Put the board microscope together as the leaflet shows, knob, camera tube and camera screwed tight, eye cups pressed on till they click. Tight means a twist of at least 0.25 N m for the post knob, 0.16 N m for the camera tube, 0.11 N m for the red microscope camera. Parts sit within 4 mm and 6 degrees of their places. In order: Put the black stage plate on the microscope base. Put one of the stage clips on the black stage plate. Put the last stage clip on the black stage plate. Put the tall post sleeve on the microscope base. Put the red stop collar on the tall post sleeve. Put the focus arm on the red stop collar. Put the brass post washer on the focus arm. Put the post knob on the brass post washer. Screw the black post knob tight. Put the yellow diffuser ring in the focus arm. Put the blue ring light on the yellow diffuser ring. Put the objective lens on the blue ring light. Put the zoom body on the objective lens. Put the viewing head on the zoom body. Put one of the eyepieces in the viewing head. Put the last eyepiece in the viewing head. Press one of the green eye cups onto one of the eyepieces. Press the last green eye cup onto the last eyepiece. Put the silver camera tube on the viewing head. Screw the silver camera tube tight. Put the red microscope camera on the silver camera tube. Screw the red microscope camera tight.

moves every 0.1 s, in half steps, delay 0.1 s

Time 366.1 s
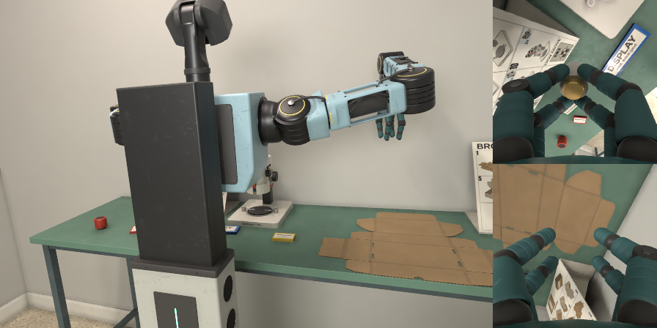C512 R609543527500600500505500600040t519472631i519528631m481528631r481472631e593507454 L462565580500600501523501403007t519510630i519487631m481493629r481506629e388515558

hold
hold
hold
L499472498500498500500
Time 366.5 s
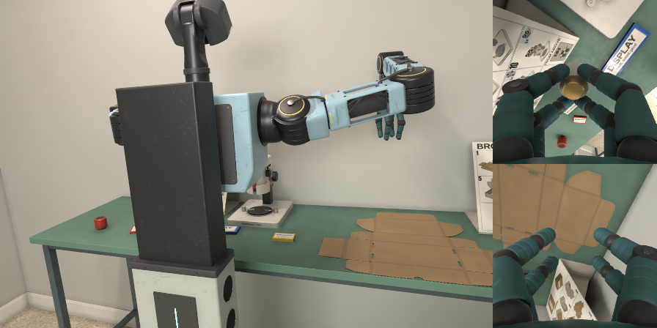C512 R609542527500600500505500600040t519472631i519528631m481528631r481472631e593507454 L461565580500600501523501403007t519510630i519487631m481493629r481506629e388515558

L503442497500494500500
L520412496502484499500
L540402493502476499500
L567406493502466499500
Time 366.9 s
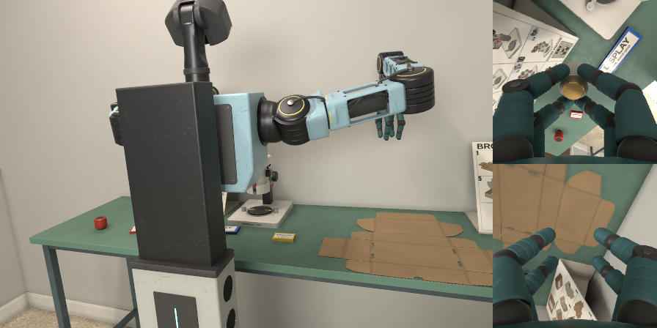C512 R609542527500600500505500600040t519472631i519528631m481528631r481472631e593507454 L464554580500600501528501404007t519510630i519487631m481493629r481506629e390512558

L587418490502460499500
L599428488502454499500e604452508
L603436487504452499500e605452499
L605438486503452497500e611454491
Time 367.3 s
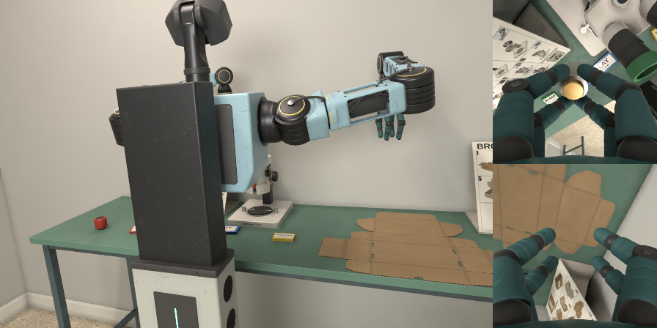C512 R609543527500600500505500600040t519472631i519528631m481528631r481472631e593507454 L479540579499600501551502414007t519510630i519487631m481493629r481506629e405505561

L606446488503452497500
L600478490503452497500
L588516492505454496500
L558546496505464496500
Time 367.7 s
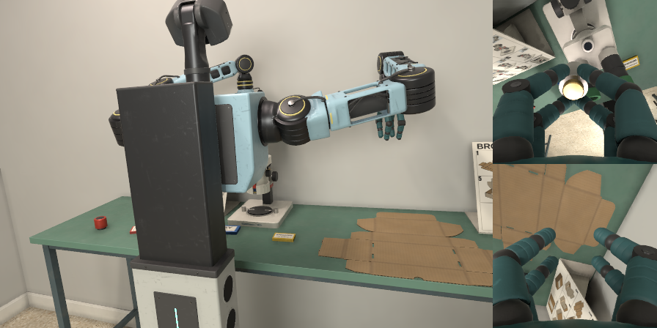C512 R609543527500600500505500600040t519472631i519528631m481528631r481472631e593507454 L498532577499600503574502433007t519510630i519487631m481493629r481506629e424498558

L525556498503478497500
L504542501
L496520499
hold
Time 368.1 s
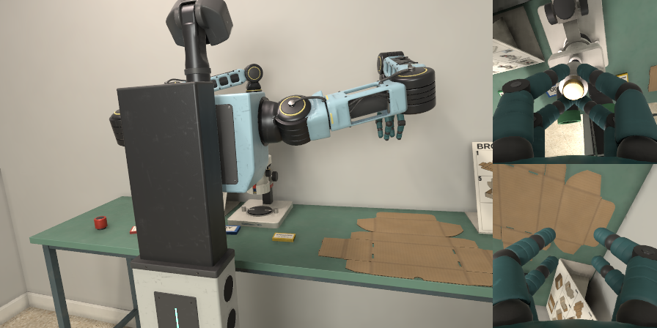C512 R609543527500600500505500600040t519472631i519528631m481528631r481472631e593507454 L504541577500600504583502444006t519510630i519487631m481493629r481506629e430501558

hold
hold
L497516499
L497532499
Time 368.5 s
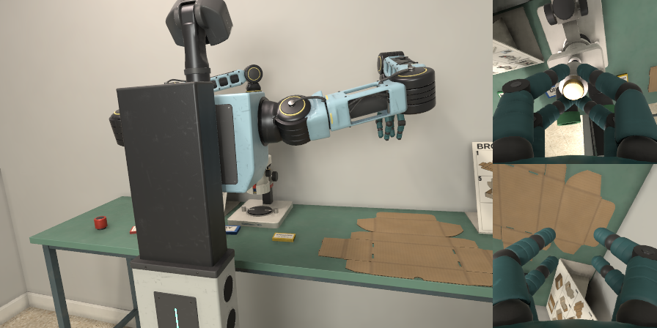C512 R609543527500600500505500600040t519472631i519528631m481528631r481472631e593507454 L504541577500600504582502444006t519510630i519487631m481493629r481506629e430501558

L497542497
L497540497e499512504
L497534497
L497526499
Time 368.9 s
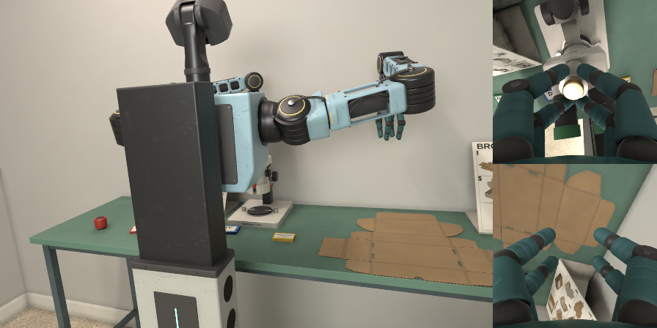C512 R609543527500600500505500600040t519472631i519528631m481528631r481472631e593507454 L504548577500600504582502444006t519510630i519487631m481493629r481506629e429504559

hold
L497506499
hold
hold
L497498499501530502500
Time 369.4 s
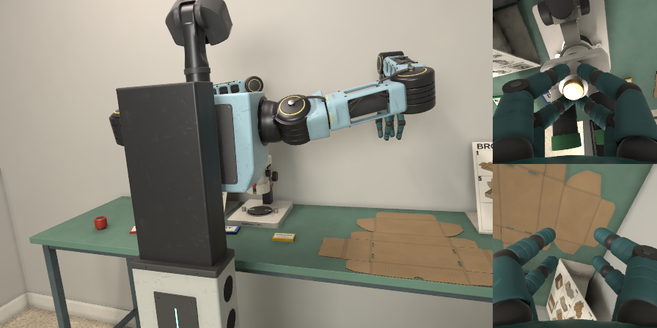C512 R609542527500600500505500600040t519472631i519528631m481528631r481472631e593507454 L504551577500600504582502444006t519510630i519487631m481493629r481506629e429505559

L497498499501562502500
L497498499503596501500
L496500499500614500500e492506503
L496500499500624500500
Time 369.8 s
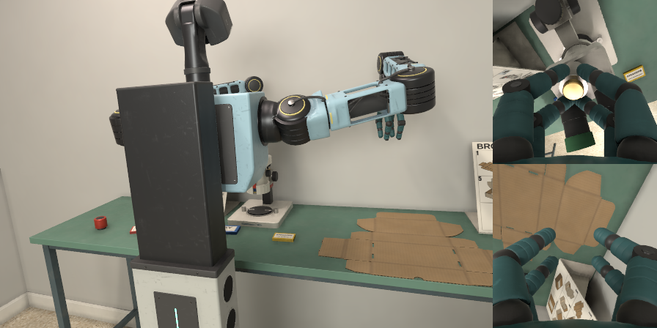C512 R609543527500600500505500600040t519472631i519528631m481528631r481472631e593507454 L504551577501600505561503421006t519509630i519487631m481493629r481506629e429506560

L496498499501628502500
L497500499501628502500
L497500499501628502500
L497500499501628502500e500504500
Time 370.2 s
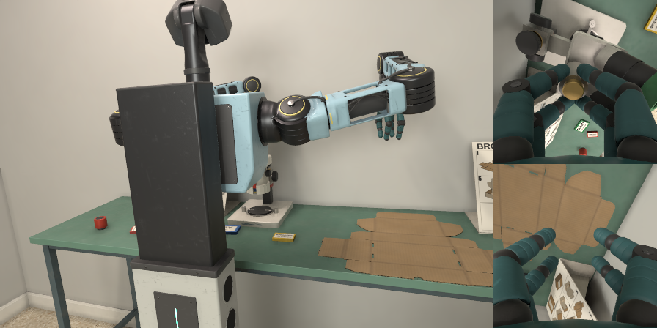C512 R609543527500600500505500600040t519472631i519528631m481528631r481472631e593507454 L504551577503600504488504401006t519509630i519487631m481494629r481506629e427507560

L497500499501630502500
L497500499501630502500
L497500499501630502500
L497500499501628502500
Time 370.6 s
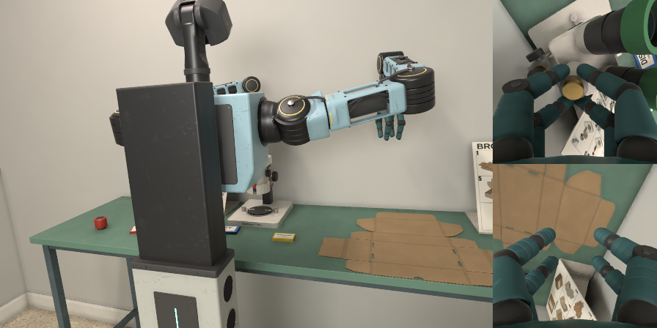C512 R609543527500600500505500600040t519472631i519528631m481528631r481472631e593507454 L504551577504600501421504439006t519509630i519487631m481494629r481506629e427508560

L497500499501628502500e512502498
L497500499501628502500
L497500499501628502500
L499500498501628502500
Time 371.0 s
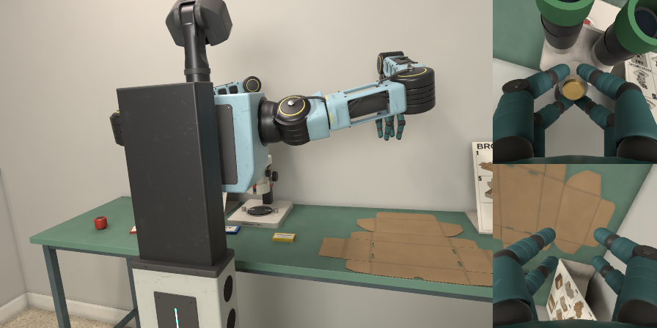C512 R609543527500600500505500600040t519472631i519528631m481528631r481472631e593507454 L504551577503600499401503514006t519509630i519487631m481494629r481506629e428509560

L499500498501628502500e518500496
L499500496501630502500
L497500497501630502500
L497500497501628502500
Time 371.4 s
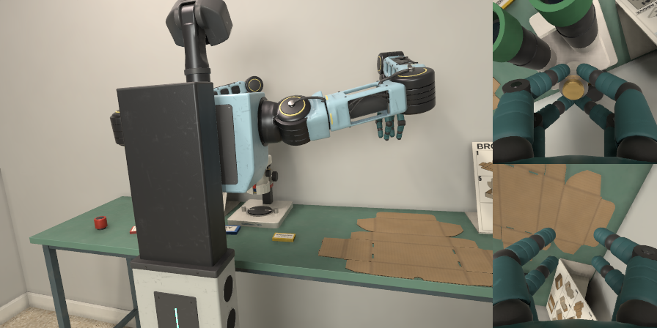C512 R609543527500600500505500600040t519472631i519528631m481528631r481472631e593507454 L504551577500600498440502580006t519509630i519487631m481494629r481506629e431510560

L499500496501628502500e511500496
L497500497501628502500
L497500497501628502500
L497500497501628502500
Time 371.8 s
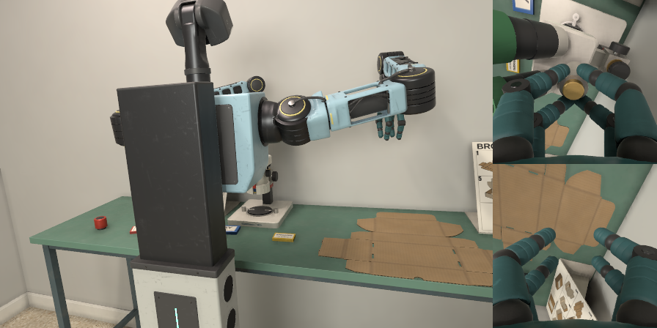C512 R609543527500600500505500600040t519472631i519528631m481528631r481472631e593507454 L504551577498600499515502599006t519509630i519487631m481494629r481506629e432510559

L496500495503626501500e502496499
L495500497502616499500
L495500497500598500500
L495500497500564500500
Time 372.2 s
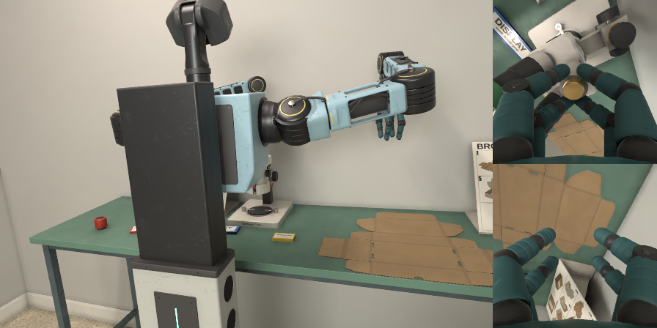C512 R609543527500600500505500600040t519472631i519528631m481528631r481472631e593507454 L504551577497600502580502560006t519509630i519487631m481494629r481506629e432510559

hold
hold
hold
L496500499500500500500
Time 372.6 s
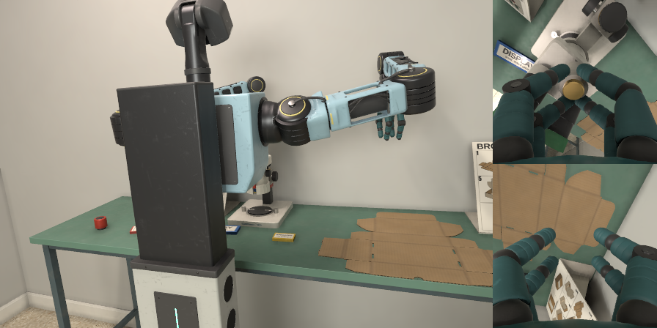C512 R609543527500600500505500600040t519472631i519528631m481528631r481472631e593507454 L504551577497600503593502536006t520509630i519487631m481494629r481506629e432510560

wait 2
Lt499489495i500518491m500513493r500486493
Lt499494497i500513494m500507496r500492496
Lt499503500i500502498m500495500r500504500
Lt499510501i500494500m500487502r500513502
Lt499511501i500493500m500485502r500514502
Lt499510501i500492501m500484503r500514502
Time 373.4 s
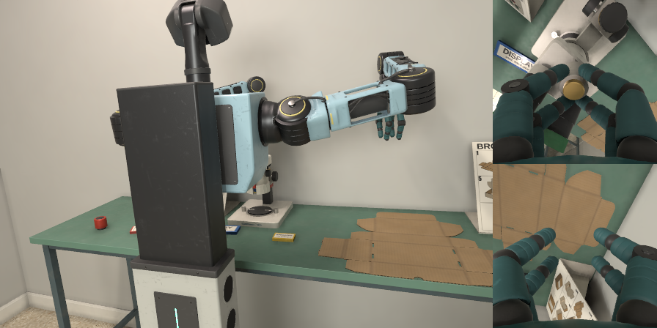C512 R609543527500600500505500600040t519472631i519528631m481528631r481472631e593507454 L504551577497600503593502536011t519513630i519486630m481492629r481509629e432511560

Lt500504501m500489502r500507501
Lt500501500i500498500m500497500r500502500
Lt500499500m500501500
Li500501500r500499500
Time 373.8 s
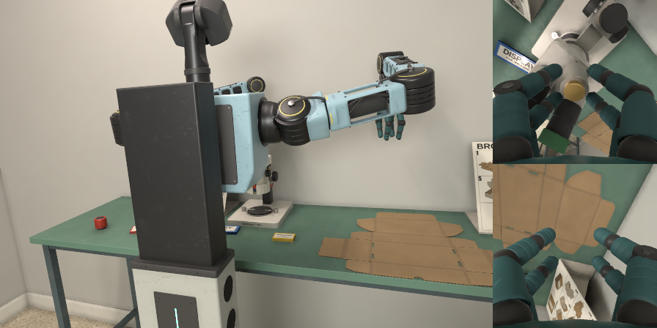C512 R609543527500600500505500600040t519472631i519528631m481528631r481472631e593507454 L504551577497600503593502536026t519521631i519479631m481477631r481521631e432511560

L497498499500494500500t500499500m500502500
L496498499499470496500
L495498497497438492500
L495500497499408492500
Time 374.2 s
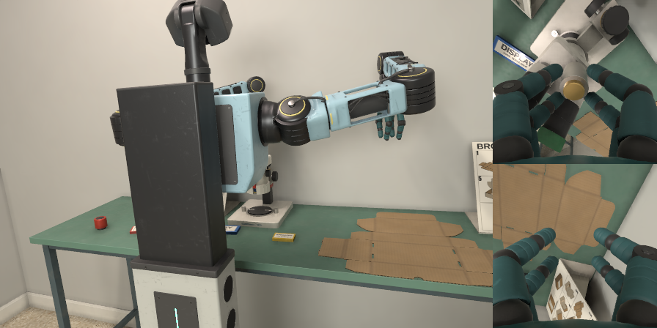C512 R609543527500600500505500600040t519472631i519528631m481528631r481472631e593507454 L504551577498600502589501545024t519520631i519479631m481480631r481520631e432511560

L496500499500388494500e494498502
L497500499499378496500
L497498499499374498500
L497498499499374498500
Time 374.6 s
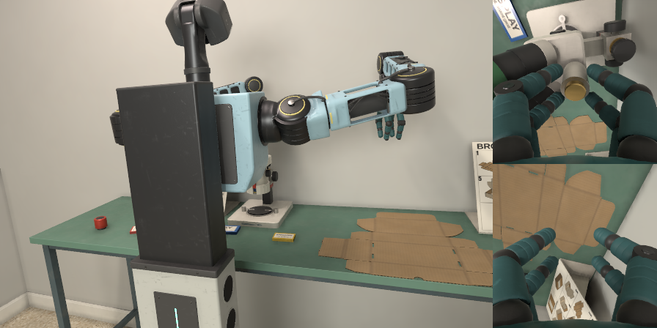C512 R609542527500600500505500600040t519472631i519528631m481528631r481472631e593507454 L504551577501600501541499591024t519520631i519480631m481480631r481520631e430511560

L497498499499374498500e504494499
L497500499499374498500
L496500499499372498500
L495498497499372498500
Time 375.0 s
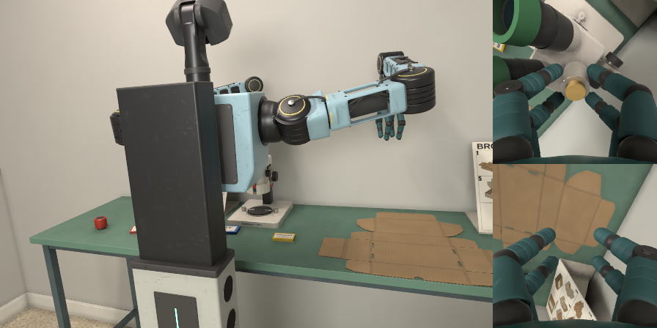C512 R609543527500600500505500600040t519472631i519528631m481528631r481472631e593507454 L504551577501600501464499593024t519520631i519480631m481480631r481520631e430510560

L497498497499374498500e504494499
L497498499499374498500
L497498499499374498500
L497500499499374498500
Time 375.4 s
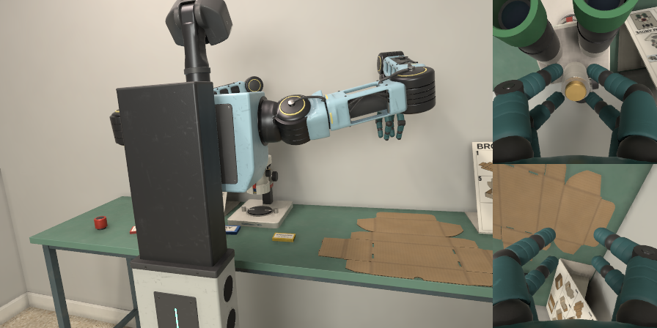C512 R609542527500600500505500600040t519472631i519528631m481528631r481472631e593507454 L504551577500600502413500550024t519520631i519480631m481480631r481520631e430510560

L497500497499374498500e504496499
L497500497499374498500
L496498499499372498500
L496498499499372498500e499494498
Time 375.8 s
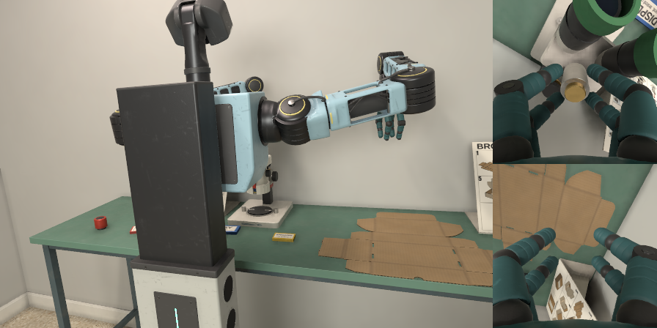C512 R609543527500600500505500600040t519472631i519528631m481528631r481472631e593507454 L504551577500600501406500465024t519520631i519480631m481480631r481520631e430509560

L497498499499374498500
L497498499501374497500
L497500499501374497500
L497500499501374497500e499494498
